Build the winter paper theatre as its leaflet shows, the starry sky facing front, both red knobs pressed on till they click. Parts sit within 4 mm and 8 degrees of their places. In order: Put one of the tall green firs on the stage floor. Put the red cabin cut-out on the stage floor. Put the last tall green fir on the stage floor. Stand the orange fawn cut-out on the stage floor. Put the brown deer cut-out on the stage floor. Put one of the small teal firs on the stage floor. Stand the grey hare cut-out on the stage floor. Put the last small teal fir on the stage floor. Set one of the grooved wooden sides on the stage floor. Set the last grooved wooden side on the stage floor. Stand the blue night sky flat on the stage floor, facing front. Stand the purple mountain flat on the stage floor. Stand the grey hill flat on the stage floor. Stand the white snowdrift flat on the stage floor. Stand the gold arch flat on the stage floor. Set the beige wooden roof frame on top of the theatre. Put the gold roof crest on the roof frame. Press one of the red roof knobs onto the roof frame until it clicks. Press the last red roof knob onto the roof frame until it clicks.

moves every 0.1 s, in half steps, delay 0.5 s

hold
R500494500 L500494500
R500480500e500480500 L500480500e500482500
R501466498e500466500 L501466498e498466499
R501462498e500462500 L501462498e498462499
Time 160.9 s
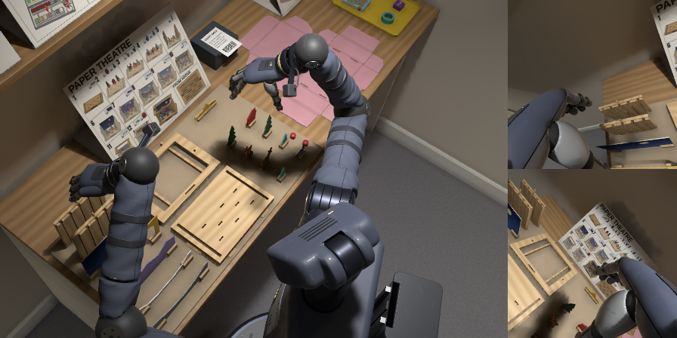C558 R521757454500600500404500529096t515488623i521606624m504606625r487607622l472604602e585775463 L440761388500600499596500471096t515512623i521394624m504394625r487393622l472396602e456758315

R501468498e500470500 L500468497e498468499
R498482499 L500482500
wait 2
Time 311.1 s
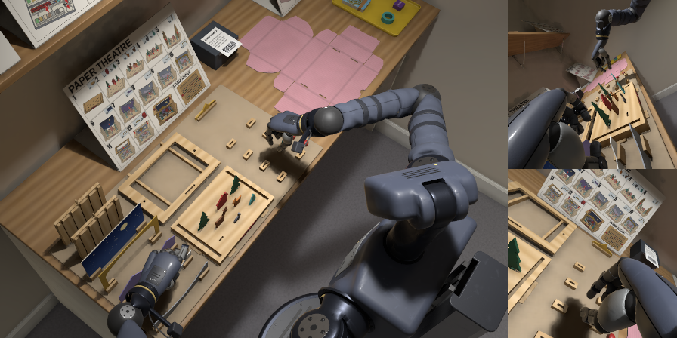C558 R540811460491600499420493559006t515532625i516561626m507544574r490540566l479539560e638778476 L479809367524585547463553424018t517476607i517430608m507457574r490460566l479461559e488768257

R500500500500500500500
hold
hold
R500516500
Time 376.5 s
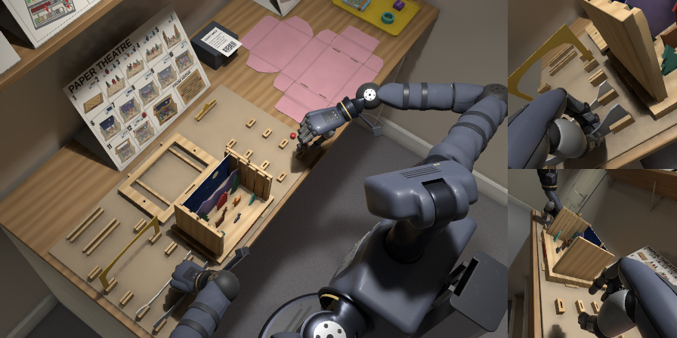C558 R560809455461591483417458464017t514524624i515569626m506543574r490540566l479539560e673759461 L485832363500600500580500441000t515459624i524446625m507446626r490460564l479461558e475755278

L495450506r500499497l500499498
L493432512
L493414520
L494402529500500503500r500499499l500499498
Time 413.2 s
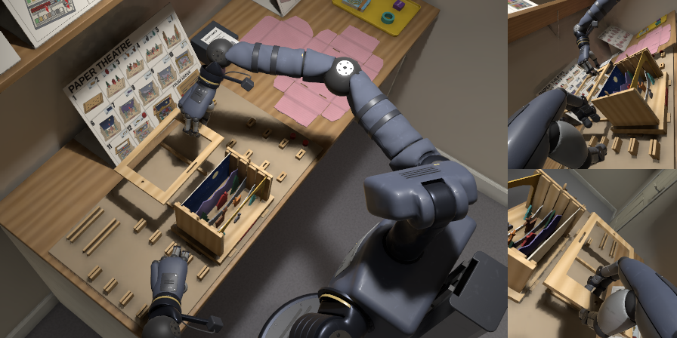C558 R486798462499600500440499420022t515529624i524566625m507566626r490542556l478541551e575744467 L480793358501590544497544410031t515477624i524430625m506431625r490460566l479461560e504761241

R561486455499500502500
R562494453
R561506455
R560516456e550496508
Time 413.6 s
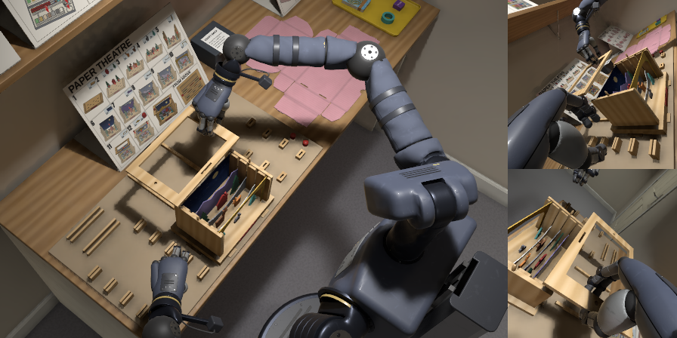C558 R497787454498600501440500420022t515529624i524566625m507566626r490542556l478541551e588736472 L480793358501590544497544410031t515477624i524430625m506431625r490460566l479461560e504761241

R548530464
R535538474
R520528485500498500500
R507510495
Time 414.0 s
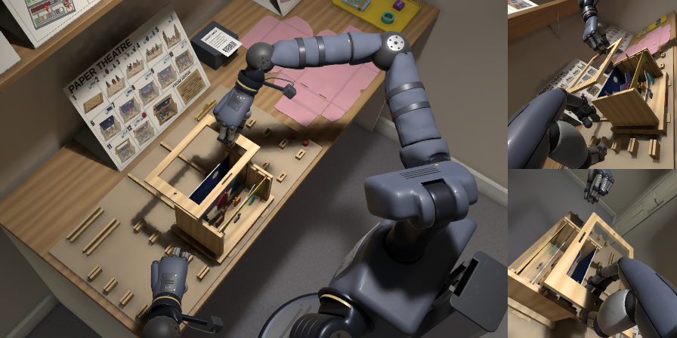C558 R510783444497600501440499420022t515529624i524566625m507566626r490542556l478541551e602732475 L480793358501590544497544410031t515477624i524430625m506431625r490460566l479461560e504761241

R500502500499500502500
hold
hold
R501504498
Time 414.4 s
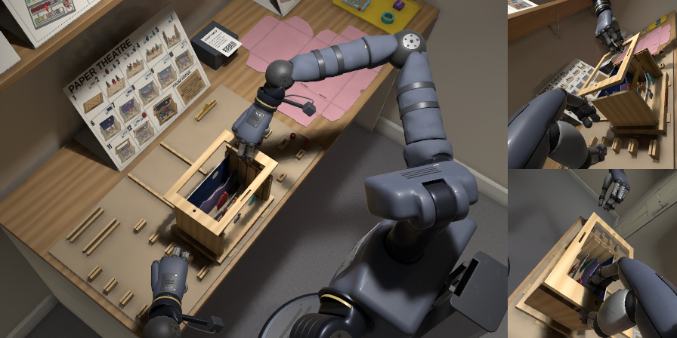C558 R521789436497600501440499420022t515529624i524566625m507566626r490542556l478541551e610732477 L480793358501590544497544410031t515477624i524430625m506431625r490460566l479461560e504761241

R503508500502500501500
R503510500
R501508498503500500500t505533486m499481491r500501500
R500506500
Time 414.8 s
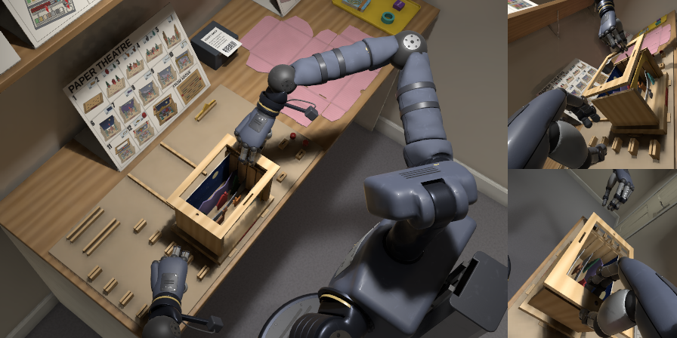C558 R522791436496600501441498420022t515529624i524566625m507566626r490542556l478541551e611733477 L480793358501590544497544410031t515477624i524430625m506431625r490460566l479461560e504761241

R498502499500504500500
R500500500500506500500
hold
R501502498
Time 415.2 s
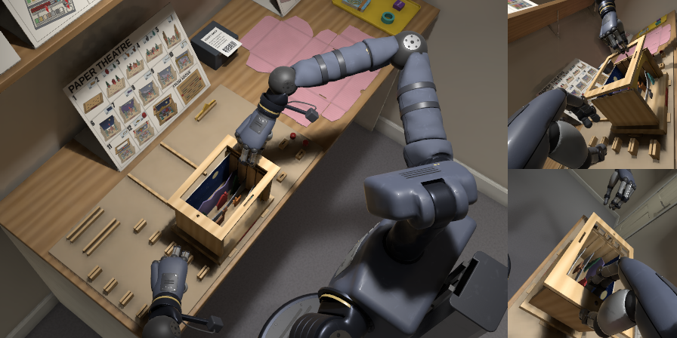C558 R522792436496600501441499420022t515529624i524566625m507566626r490542556l478541551e611733477 L480793358501590544497544410031t515477624i524430625m506431625r490460566l479461560e505761241

R500504500
R500512500499498502500
R500518500497498503500
R502518501497500503500
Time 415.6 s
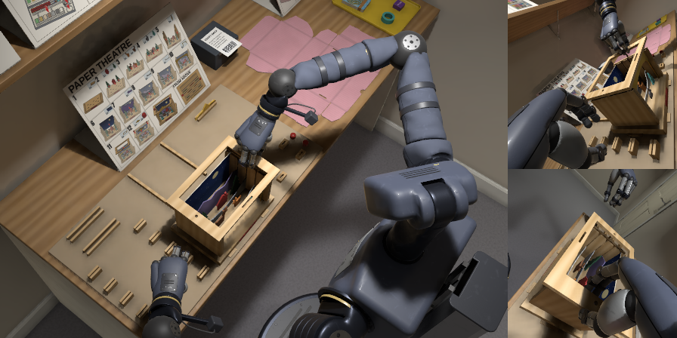C558 R522793436497600503439500421022t516529624i525566625m508566626r490543556l478541551e611733477 L480793358501590544497544410031t515477624i524430625m506431625r490460566l479461560e505761241

R502516501497500503500
R502514501496500502500
R501512498495500503500e506506502
R501506498
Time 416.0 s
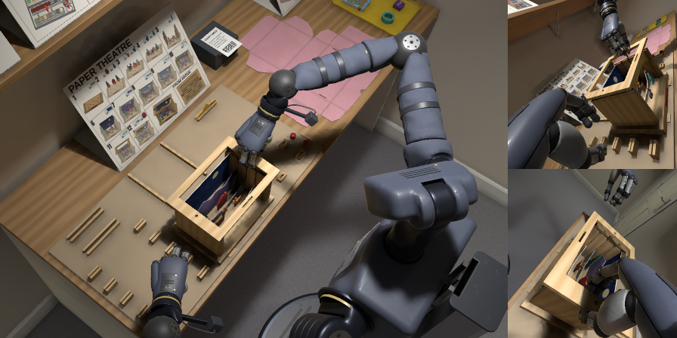C558 R522795435496600502439500421022t516529624i525566625m508566626r490543556l478541551e611734477 L480793358501590544497544410031t515477624i524430625m506431625r490460566l479461560e505761241

hold
hold
R500500500t504529489i497485495m498484493
Rt501513497i499494499m499493498
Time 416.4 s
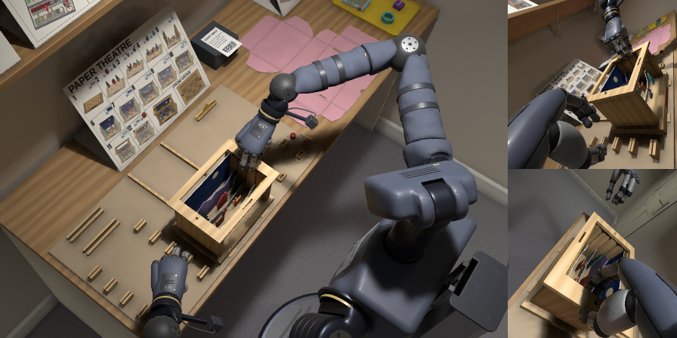C558 R522799436495600500439497421022t516529624i525566625m508566625r490543556l478541551e612737478 L480793358501590544497544410031t515477624i524430625m506431625r490460566l479461560e505761241

Rt500499500i500501500m500501500
Rt500498500i500502500m501502500
Rt500498500i500503500m501503500
Rt501497500i500504500m500503500
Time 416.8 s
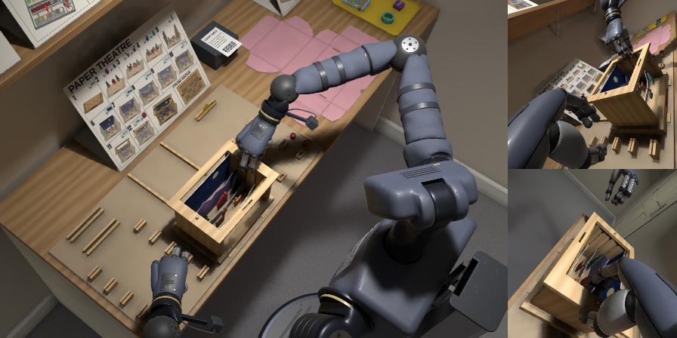C558 R522799436493600499439495421022t516529624i525566625m508566625r490543556l478541551e612737478 L480793358501590544497544410031t515477624i524430625m506431625r490460566l479461560e505761241

Rt500493500i500506500m499506500r500498503l500499503
Rt500494500i500503500m499504500r500497504
Rt499497500i499501500r500498506l501498506
hold
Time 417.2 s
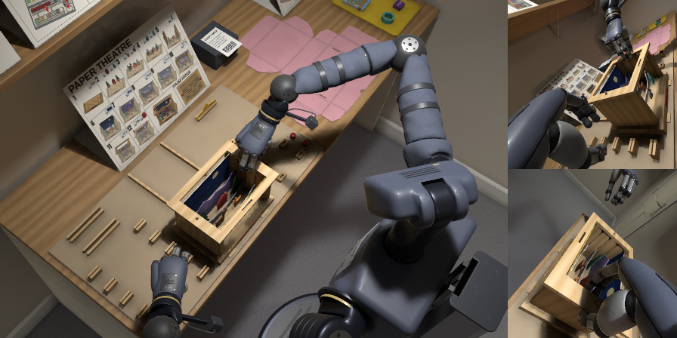C558 R522799436493600499439495421027t516526625i524568626m508568626r490543556l478541551e612737478 L480793358501590544497544410031t515477624i524430625m506431625r490460566l479461560e504761241

Rm499500499l500500503
R500484500r500500502l500500502
R500464500r500500502
R498448506500510500500r500500502
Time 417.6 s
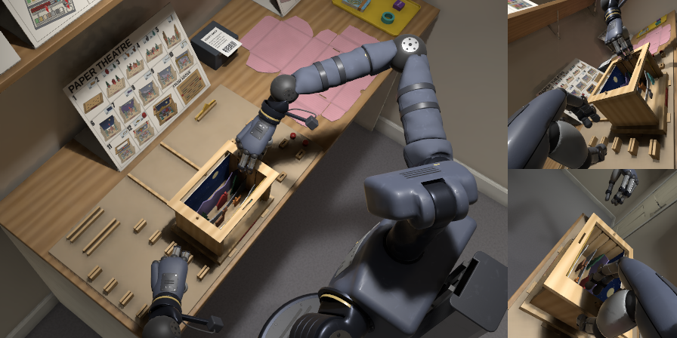C558 R522799436493600499439495421038t516520625i524573626m507574626r490541559l478540554e612737478 L480793358501590544497544410031t515477624i524430625m506431625r490460566l479461560e505761241

R493444515501522498500r500500502l501500501
R483454533500530497500e509470492
R475468552498536499500t500503500i500497500m500498500e506474492
R468486564498538499500t500511500i500489500m500490500e499482494
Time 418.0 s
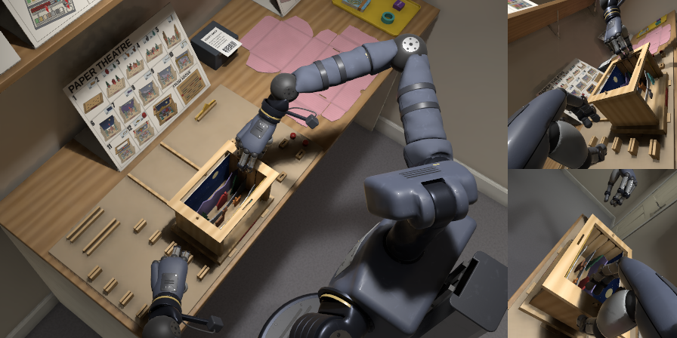C558 R522797436493600499439495421038t515520625i524573626m506573625r490540564l478539558e612737478 L480793358501590544497544410031t515477624i524430625m506431625r490460566l479461560e505761241

R465498570498538499500t500507499i500496500m500497500e491488495
R464508571500538500500t500501500i500498500m500499500
R464514571501538498500t500503500i500496500m500495500
R464520571501538498500m500495500
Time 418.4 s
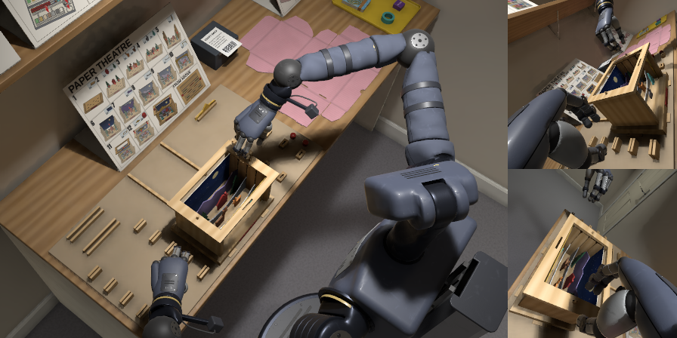C558 R520786441494600500426495433038t515520625i524573626m506574625r490540566l479539559e615731477 L480793358501590544497544410031t515477624i524430625m506431625r490460566l479461560e505761241

R464526574500538500500t500504500m500495500e473496495
R465530573500538500500t500510497i499494498m500496498r500500499
R464530571500538500500t500501500i500500499m500499500r500500501e467510499
R465534570501536498500i500502500r500500501e463518501
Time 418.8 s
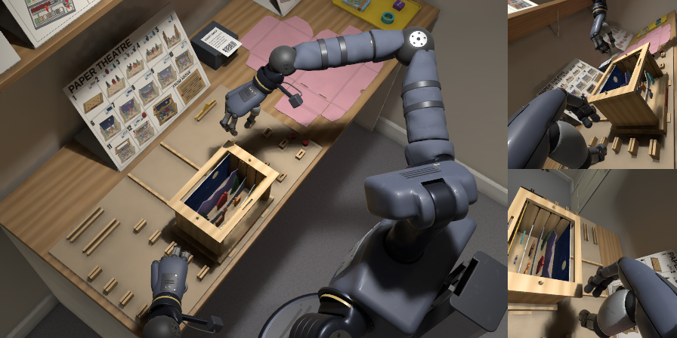C558 R512786456495600500410496457026t515527624i524567626m506569625r490540566l479539559e613728476 L480793358501590544497544410031t515477624i524430625m506431625r490460566l479461560e505761241

R466538568501536498500e460526501
R465542567500538500500e460526498
R466544566500538500500e457526495
R467548561501538498500e454530493
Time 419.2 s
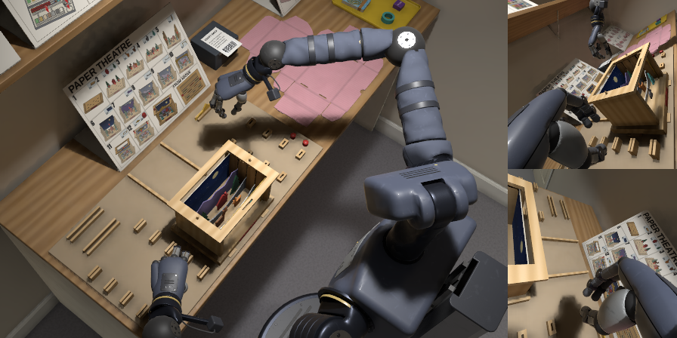C558 R504792473497600500401497485010t515535623i523559625m506562624r490540566l479539559e607728475 L480793358501590544497544410031t515477624i524430625m506431625r490460566l479461560e505761241

R470550558501538498500
R472554552500538500500e451536490
R476560548500538500500e454544490
R482564537500536500500e458542488
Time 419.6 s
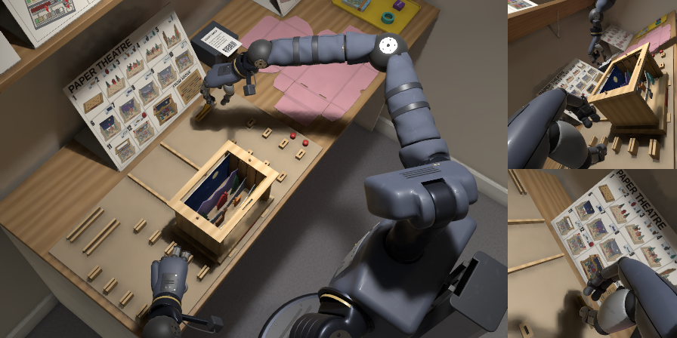C558 R496801488498600500401498514015t515532624i523562625m506563625r490540567l479539559e599733475 L480793358501590544498544410031t515477624i524430625m506431625r490460566l479461560e505761241

R488562524501534498500e463540488
R493542512501522498500e476528491
Re488508495
R500502500502502501500
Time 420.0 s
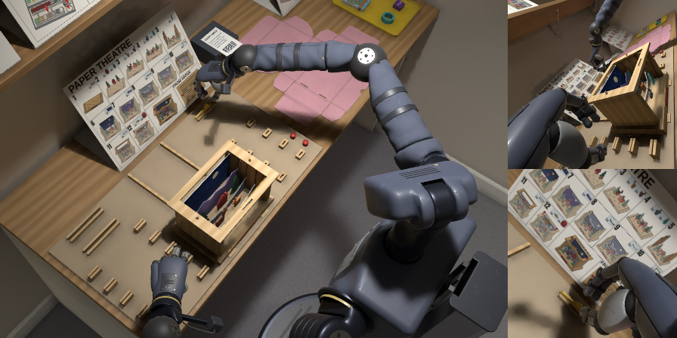C558 R490812500499600500409499542016t515532624i523562625m506563625r490540567l479539559e588741473 L480793358501590544497544410031t515477624i524430625m506431625r490460566l479461560e505761241

hold
hold
R500514500
R500530500
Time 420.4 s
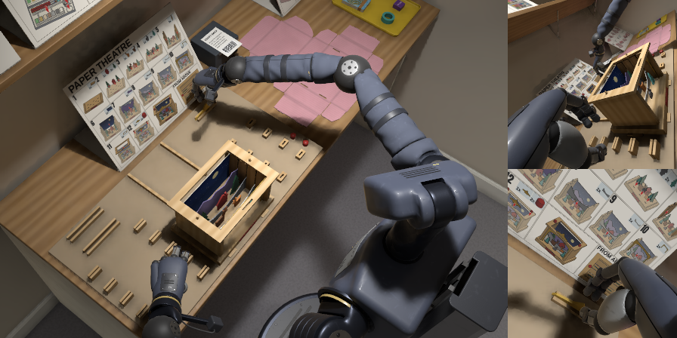C558 R487823505500600500419500559016t515532624i523562625m506563625r490540567l479539559e581749471 L480793358501590544497544410031t515477624i524430625m506431625r490460566l479461560e505761241

R502538501
R502534501
R502520501
hold
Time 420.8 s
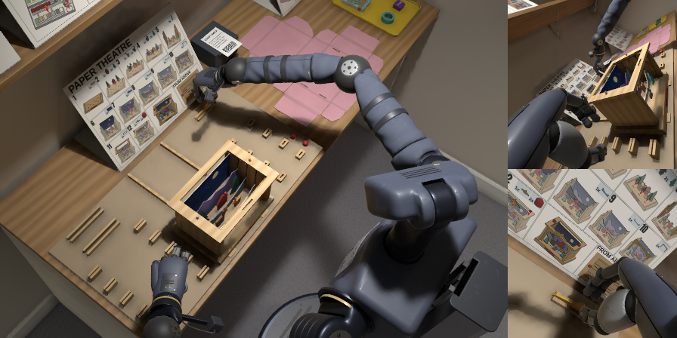C558 R487823505500600500420500559016t515532624i523562625m506563625r490540567l479539559e580749470 L480793358501590544497544410031t515477624i524430625m506431625r490460566l479461560e505761241

hold
Rt500504500i500497500m500496500
R500500500t500505500i500496500m500495500
Rt500505500i500495500m500495500
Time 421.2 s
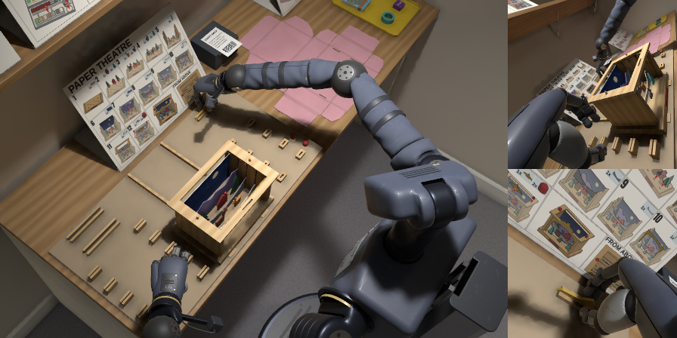C558 R487831505500600500419500559016t515532624i523562625m506563625r490540567l479539559e579753470 L480793358501590544497544410031t515477624i524430625m506431625r490460566l479461560e505761241

Rt500505500i500495500m500495500
Rt500504500i500495500m500495500
Rt500504500i500495500m500495500
Rt499500500i500495500m500500499
R500492500t500505498i500499499m500498498r500500499
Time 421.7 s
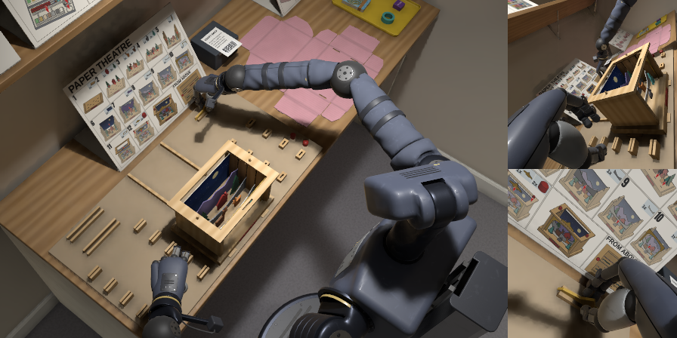C558 R487831505500600500420500559008t515536624i523559625m506559625r490540567l479539559e579753470 L480793358501590544497544410031t515477624i524430625m506431625r490460566l479461560e505761241

R500484500t501509497i499498498m500497498r500500497l500500498
R501476498
R503468497i499496499m499496499r500500497l501500497
R505446488503500503500r500500497
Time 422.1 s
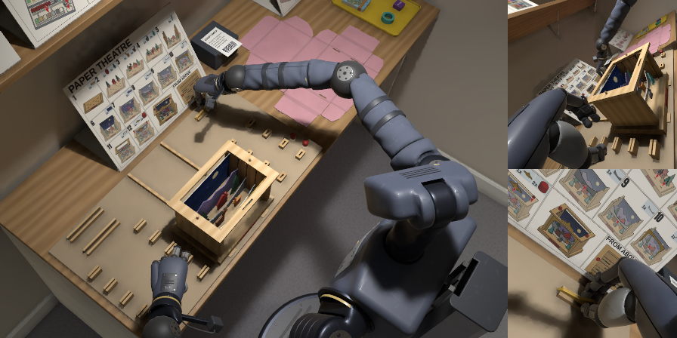C558 R487831505500600500420500559001t515538625i524554626m506554626r490540567l479539559e579753470 L480793358501590544497544410031t515477624i524430625m506431625r490460566l479461560e505761241

R508424478506500505500r500500497l500500498e534454513
R514414462508500506500r500500497l500500498
R519414443508500506500
R522422427508502506500i499496498r500501498l500501498
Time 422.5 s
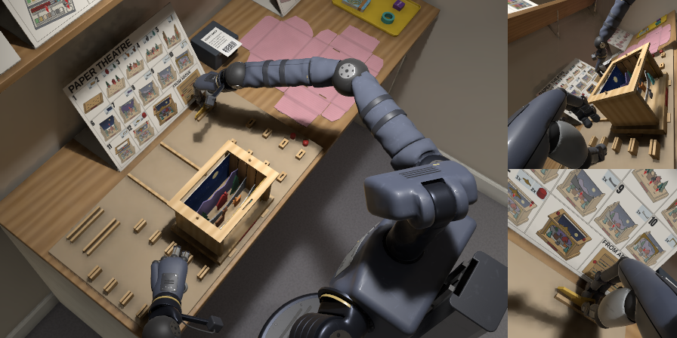C558 R488827505500600500420500559000t515540624i524555625m507555625r490540564l479539557e580752470 L480793358501590544497544410031t515477624i524430625m506431625r490460566l479461560e504761241

R525436417506502505500
R529446409506500505500e529452496
R530454405509500505500r499501498l500501499e524456494
R529460402507500504500e515464492
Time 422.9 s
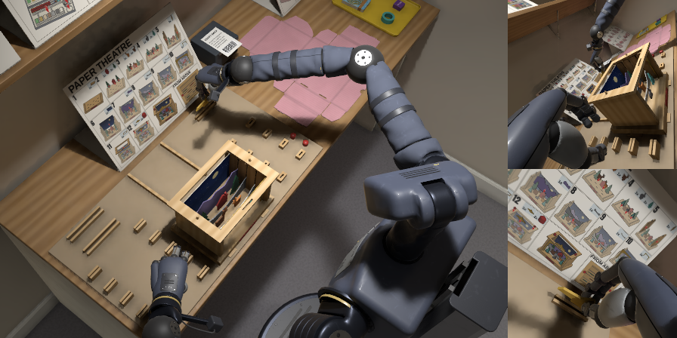C558 R490811499496600505420493559000t515539624i524555626m506554625r490540560l479539555e587742473 L480793358501590544497544410031t515477624i524430625m506431625r490460566l479461560e504761241

R529466399506500505500e506468489
R530472398506502505500e497472487
R532476396506502505500e487470481
R532482396507500504500e477470478
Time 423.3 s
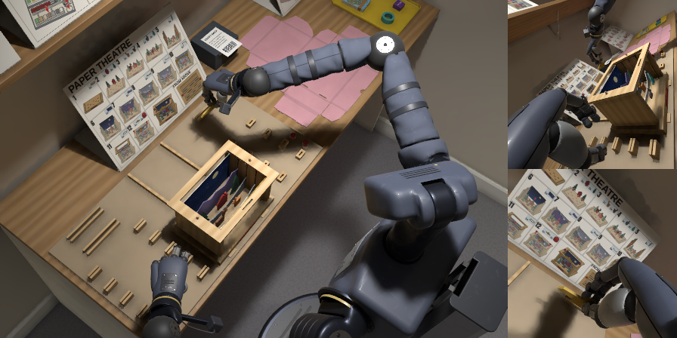C558 R495796480491599512421485559000t515539624i524555625m506554625r490541559l479540553e596730473 L480793358501590544497544410031t515477624i524430625m506431625r490460566l479461560e504761241

R530484395507500504500e465470473
R531488393507500504500e456468466
R531492393509500505500e445472460
R531494393508500506500e436474449
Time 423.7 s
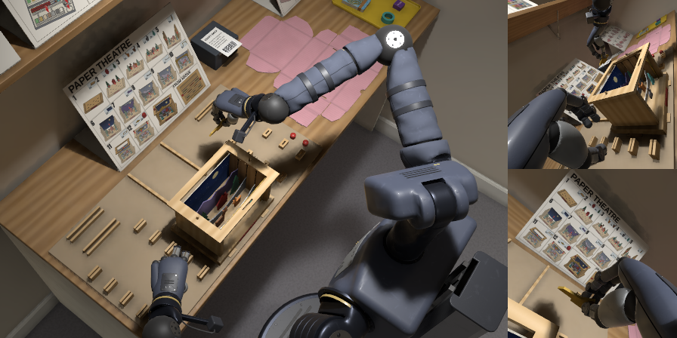C558 R502789458486597517422478559000t515539624i524555625m506554625r490542557l478541552e598723471 L480793358501590544497544410031t515477624i524430625m506431625r490460566l479461560e504761241

R531498393506502505500e428474440
R531504393507502504500e418480427
R530510398509500505500e416486417
R524524421509500505500e426490417
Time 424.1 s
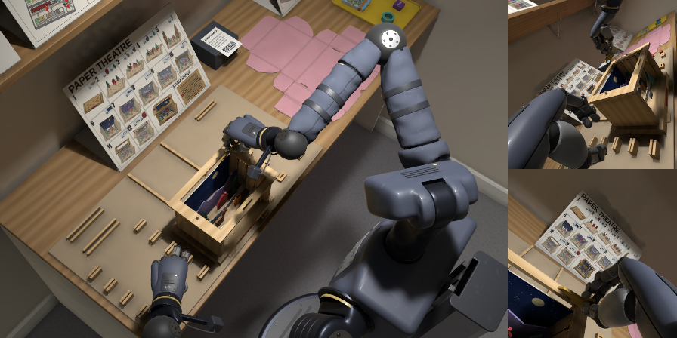C558 R509785436482595524423471557000t515539624i524555625m506554625r490542557l478541552e591716465 L480793358501590544497544410031t515477624i524430625m506431625r490460566l479461560e504761241

R517532449505500504500e441502433
R509522476502500501500e468506466
R502508494
hold
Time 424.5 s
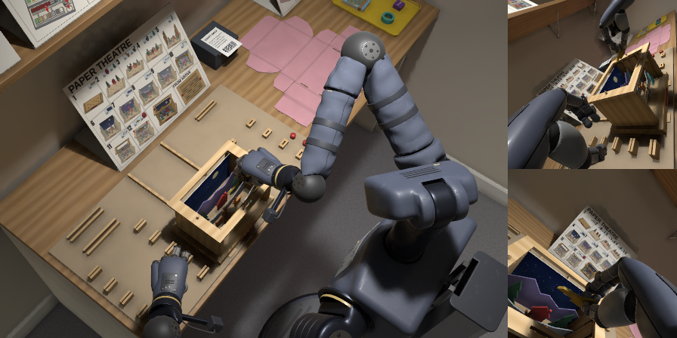C558 R516785413477593530425464556000t515539624i524555625m506554625r490542557l478541552e576711452 L480793358501590544497544410031t515477624i524430625m506431625r490460566l479461560e504761241

hold
R501506496511502493500
R502514491517502488500e471516473
R502512491512500492500e475526490
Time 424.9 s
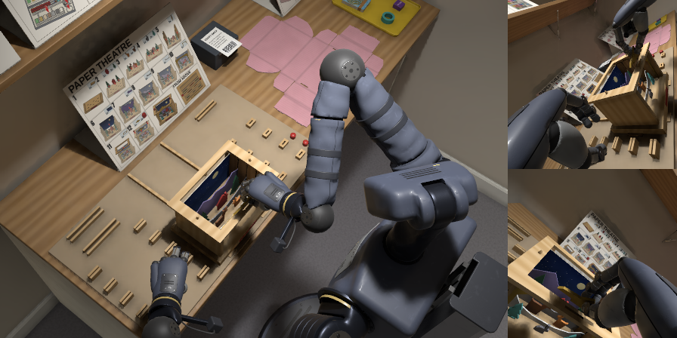C558 R519790403474591533427459554000t515539624i524555625m506554625r490542557l478541552e563710438 L480793357501590544497544410031t515477624i524430625m506431625r490460566l479461560e504761241

R504506495e486524504
R507502498e492520506
R507502498500500497500e495518509
R497500500492500488500e511512527
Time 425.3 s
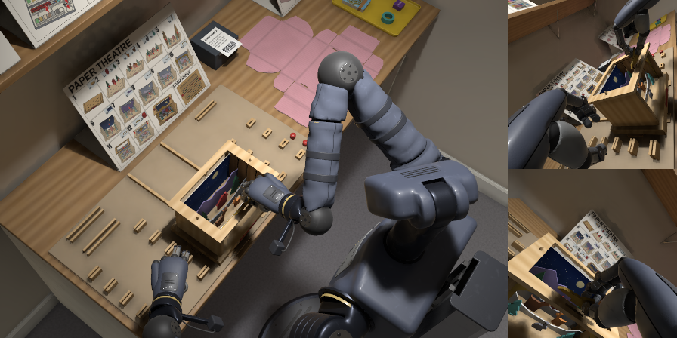C558 R520791403478590538426459553000t515539624i524555625m506554625r490542557l478541552e562710436 L480793358501590544497544410031t515477624i524430625m506431625r490460566l479461560e504761241

R489498504482502477500
R488498508478500474500t499508498r500501500
R488498508479500475500
R491498505483500480500
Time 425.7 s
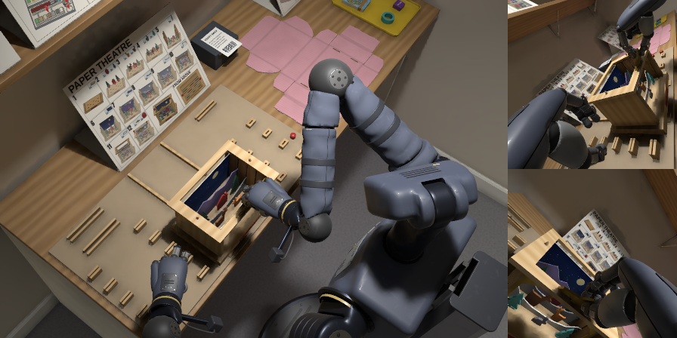C558 R521792402480589541424460551000t515539624i524555625m506554625r490542557l478541552e558715436 L480793358501590544497544410031t515477624i524430625m506431625r490460566l479461560e505761241

R492500504486498486500
R495502506485498493500
R498502509483500502500
R502504510483500504500
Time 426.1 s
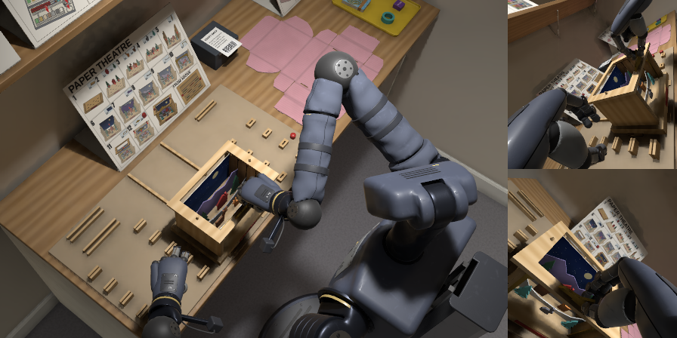C558 R519792402496596529419479556000t515539625i524555625m506554625r490542557l478541552e562718444 L480793358501590544497544410031t515477624i524430625m506431625r490460566l479461560e505761241

R504504508485500506500
hold
hold
R500500500500500500500
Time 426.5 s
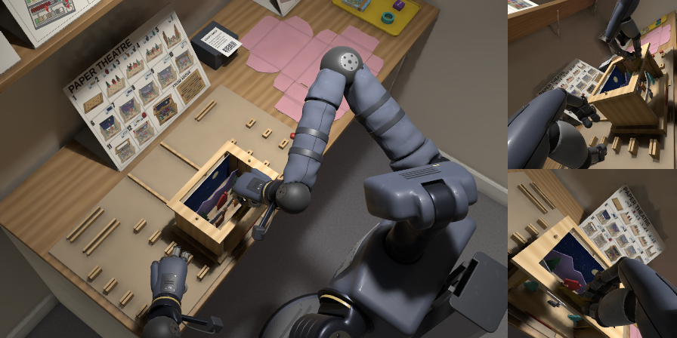C558 R518792403504598518418493557000t515539625i524555625m506554625r490542557l478541552e566720450 L480793357501590544498544410031t515477624i524430625m506431625r490460566l479461560e505761241

hold
R502502501
R500504500498500499500
R500506500497500497500t501506498i499497499m500497499
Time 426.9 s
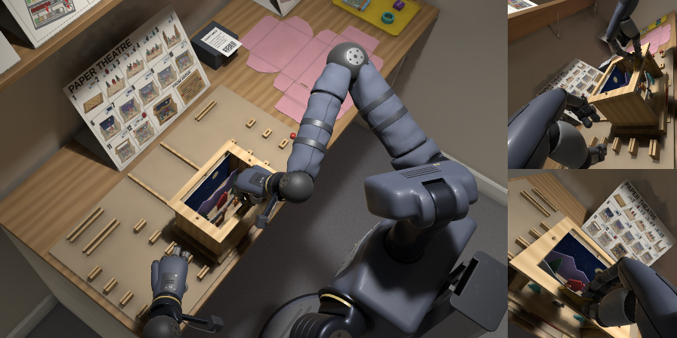C558 R518793404501600509418496557000t515539625i524555625m506554625r490542557l478541552e570723456 L480793358501590544497544410031t515477624i524430625m506431625r490460566l479461560e505761241

Rt500502500i500499500m500499500
Rt500499500i500501500m500501500
Rt500498500i500502500m500502500
Rt500497500i500504500m500503500
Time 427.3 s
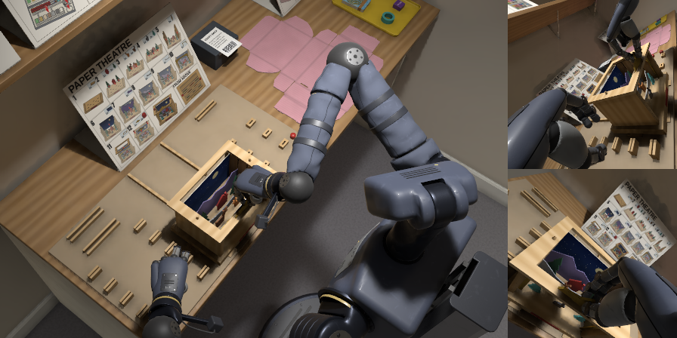C558 R518793404501600509418496557000t515539625i524555625m506554625r490542557l478541552e570723456 L480793358501590544497544410031t515477624i524430625m506431625r490460566l479461560e505761241

Rt500496500i500505500m500504500
Rt500494500m500505500r500498503l500498502
R500500500t500496499r500498504l501498503
Ri500501500r500498504l501499506
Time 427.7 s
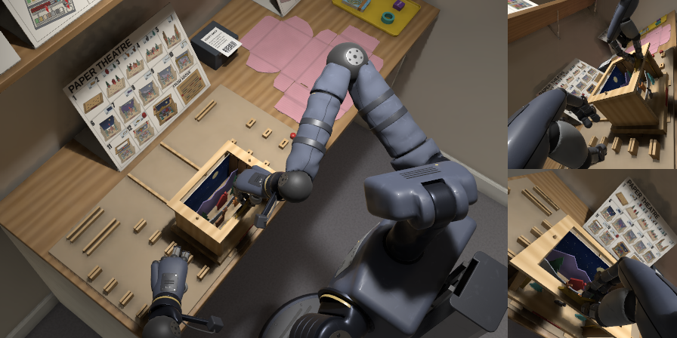C558 R518794404502600508418498557003t515538625i524556625m506555626r490542557l478541552e570724457 L480793358501590544497544410031t515477624i524430625m506431625r490460566l479461560e504761241

Rr500498503
R500496500r500500502l500500503
R500480500r500500502l500500502
R503462505r500500502e519476503
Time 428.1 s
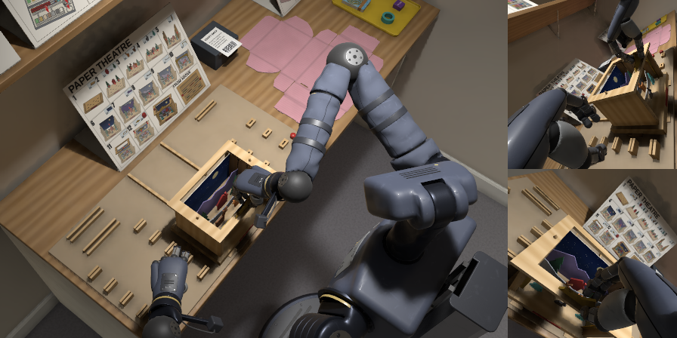C558 R518794404502600508418498557013t515533625i524561625m506560626r490541559l478540554e570724457 L480793358501590544497544410031t515477624i524430625m506431625r490460566l479461560e504761241

R516458531499502502500r500500502e546478523
R530466561497502500500t500496500i500505500m500504499e574492546
R540490583497500500500t500492500i500509500m500508499r500501501e592510561
R546510595497500500500e604526563
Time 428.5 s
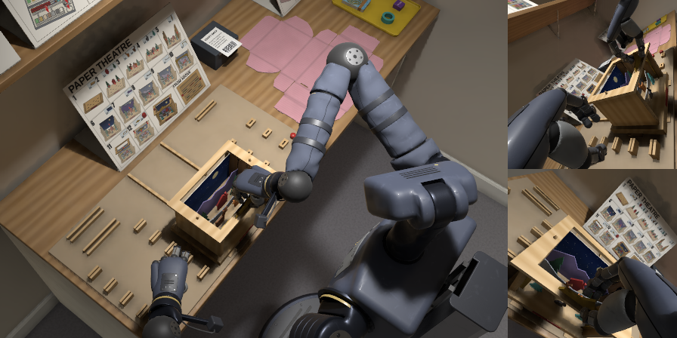C558 R518793404502600508418498557015t515532624i524561625m506561626r490540563l479539559e570724457 L480793358501590544497544410031t515477624i524430625m506431625r490460566l479461560e504761241

R547522597i500504500e609540560
R546528595497500500500e612544547
R545532592
R545536592
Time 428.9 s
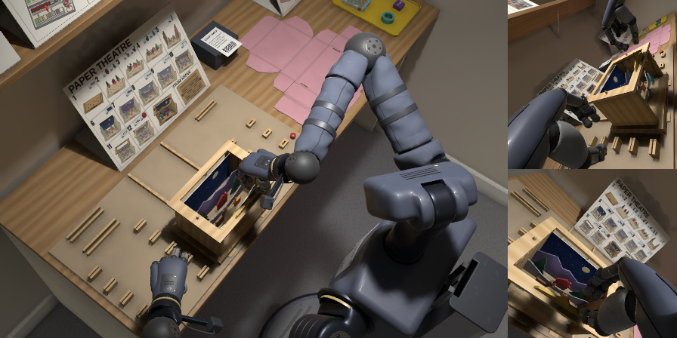C558 R522785413502600506419498558019t515530624i524564625m506564625r490540565l479539560e580721462 L480793357501590544497544410031t515477624i524430625m506431625r490460566l479461560e505761241

R544540591499502502500
R542542590
R542546590
R542548587498500499500e590540489
